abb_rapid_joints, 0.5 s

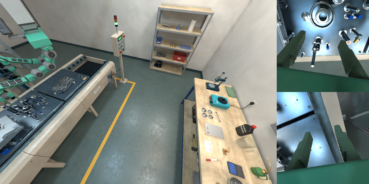R joints -7 2 43 77 120 150 106, 515 -167 324, 14 5 -99, 34 -94 0, 50. L joints 13 33 34 37 133 130 39, 610 380 290, 0 0 -100, -99 -15 0, 76. Torso joints 563. Base. Camera -7 1861 1299, -46 -43 -78, -71 70 3
T_ROB_R: MoveAbsJ [-6.7,1.8,42.8,77.5,120.2,150.1,105.7], vmax, fine, tool0;
T_ROB_R: g_MoveTo 50.2;
T_ROB_L: MoveAbsJ [13.2,32.9,34.0,36.5,133.0,129.8,38.8], vmax, fine, tool0;
T_ROB_L: g_MoveTo 75.7;
Set_torso [563.4];
Set_base [0.0,0.0,0.0];

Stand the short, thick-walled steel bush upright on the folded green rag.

T_ROB_L: MoveAbsJ [11.7,35.4,23.4,36.0,141.0,116.3,48.3], vmax, fine, tool0;
T_ROB_L: g_MoveTo 71.7;
Set_base [0.0,0.1,0.0];
